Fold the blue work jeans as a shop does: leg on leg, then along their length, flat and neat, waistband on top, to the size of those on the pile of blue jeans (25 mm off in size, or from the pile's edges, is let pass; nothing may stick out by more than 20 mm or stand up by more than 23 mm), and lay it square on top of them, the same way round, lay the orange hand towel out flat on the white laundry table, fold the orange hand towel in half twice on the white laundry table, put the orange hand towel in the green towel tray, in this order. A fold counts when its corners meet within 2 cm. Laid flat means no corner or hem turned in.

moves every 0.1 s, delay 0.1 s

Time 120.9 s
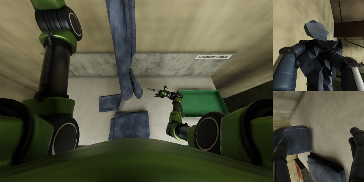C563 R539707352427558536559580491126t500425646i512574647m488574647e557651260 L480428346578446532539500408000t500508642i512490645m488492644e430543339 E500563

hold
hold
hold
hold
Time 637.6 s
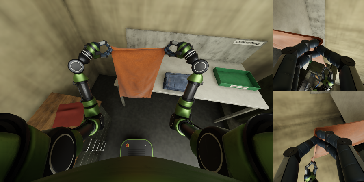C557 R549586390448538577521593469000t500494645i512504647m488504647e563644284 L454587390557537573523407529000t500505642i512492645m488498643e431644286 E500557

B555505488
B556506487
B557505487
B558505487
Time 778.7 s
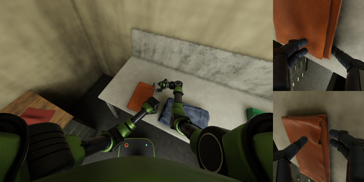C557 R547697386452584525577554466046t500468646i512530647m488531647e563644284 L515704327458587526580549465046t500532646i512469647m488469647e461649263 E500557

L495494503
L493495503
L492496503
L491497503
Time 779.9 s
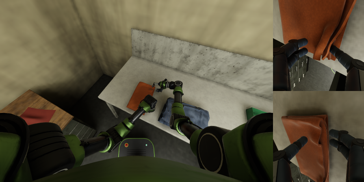C557 R547697386452584526577554466046t500468646i512530647m488531647e563644284 L509701330458587526580550465046t500532646i512469647m488469647e458650262 E500557

hold
L501500499t500496500i500504500m500504500
L503501498t500495499m500503500
L504502498t500496500m500503500
L504502497t500491500i500509500m500509500
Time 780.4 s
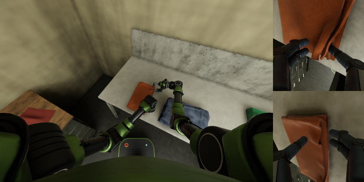C557 R547697386452584526577554466046t500468646i512530647m488531647e563644284 L510702330457587526580550465040t500528646i512472647m488472647e459650262 E500557

L503502497t500498500i500502500m500502500
L503502497t500492498i500506499m500506499
L503503497t500494500i500506500m500506500
L504503497t500495500i500505500m500505500
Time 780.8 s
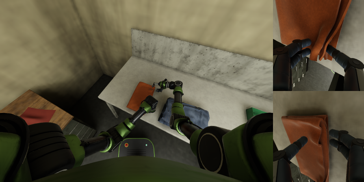C557 R547697386452584526577554466046t500468646i512530647m488531647e563644284 L511703330457587526580550465028t500522645i512477646m488477646e459650263 E500557

L504503497t500497500i500504500m500504500
L503502497t500495500i500505500m500505500
L502501498i500505500m500505500
Li500505500m500505500
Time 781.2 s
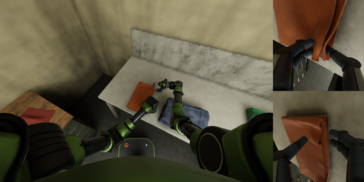C557 R547697386452584526577554466046t500468646i512530647m488531647e562644284 L513704329457587526580550465017t500517645i512483647m488482647e460650263 E500557

Lt500495500i500505500m500505500
Lt500495500i500505500m500505500
Lt500495500i500505500m500505500
Lt500495500i500506500m500506500
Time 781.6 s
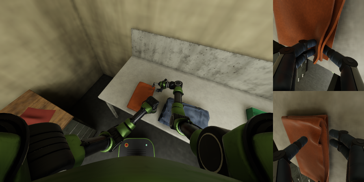C557 R547697386452584525577554466046t500468646i512530647m488531647e563644284 L513704329458587526580550465007t500512646i512488647m488488647e460650263 E500557

Lt500494500i500506500m500506500
Lt500498499i500507499m500507499
Li500509499m500509499
Li500510498m500509498
Li500509498m500509498
Lt500490496i500508496m500508496
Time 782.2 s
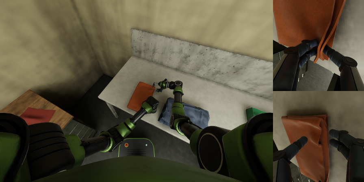C557 R547697386452584526577554466046t500468646i512530647m488531647e563644284 L513704329458587526580550465005t500514647i512492649m488492649e460650263 E500557

Lt500482493i500513494m500513494
Lt500476488i500518490m500517490
Lm500518491
hold
Lt500477489
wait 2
L499497499
L498495499
L497491500
L496488500
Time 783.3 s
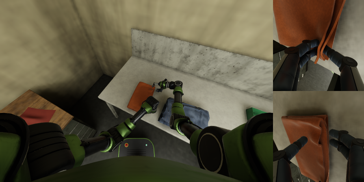C557 R547697386452584526577554466046t500468646i512530647m488531647e563644284 L513703329458587526580550465003t500513646i512493648m488493648e460650263 E500557

L496484501500499499500
L495482502
L493481503
L491480503500500498500
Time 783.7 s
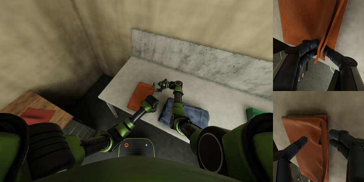C557 R547697386452584526577554466046t500468646i512530647m488531647e563644284 L512699329458587526580549466003t500513646i512493648m488493648e460650263 E500557

L490480503500500497500
L489481503500500496500
L489481504500500496500
L488482504500500496500
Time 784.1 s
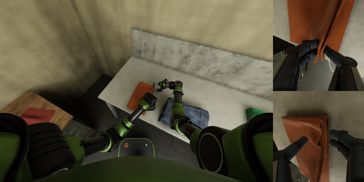C557 R547697386452584525577554466046t500468646i512530647m488531647e563644284 L509693331461588526582547466003t500513646i512493648m488493648e458650263 E500557

L488481504500501496500
L488482504500500496500
L489483504500500496500
L490486503500500497500
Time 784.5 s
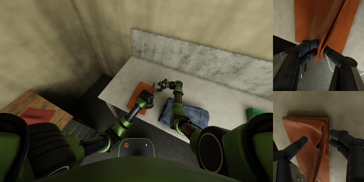C557 R547697386452584525577554466046t500468646i512530647m488531647e563644284 L506687332465590526584543465003t500513646i512493648m488493648e456650262 E500557

L492489502
L494492501500500498500
L496495501
hold
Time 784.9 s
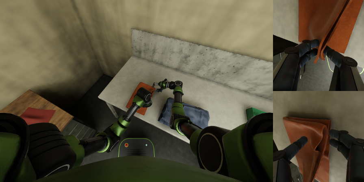C557 R547697386452584525577554466046t500468646i512530647m488531647e563644284 L504683334468591526585540465003t500513646i512493648m488493648e455651262 E500557

hold
hold
R498499497
R497500496
R496501494
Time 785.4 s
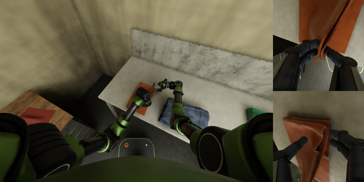C557 R547697386452584526577554466046t500468646i512530647m488531647e563644284 L503683334468591526585539465003t500513646i512493648m488493648e455651262 E500557

R495502493
R493504491
R491505489
R490505488
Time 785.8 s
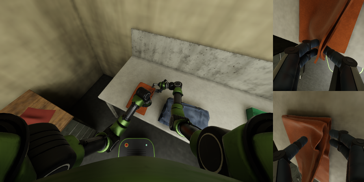C557 R546697384452584525577554466046t500468646i512530647m488531647e562645282 L503683334468591526585539465003t500513646i512493648m488493648e455651262 E500557

R490505488
R489506489
R489506491
R487504495
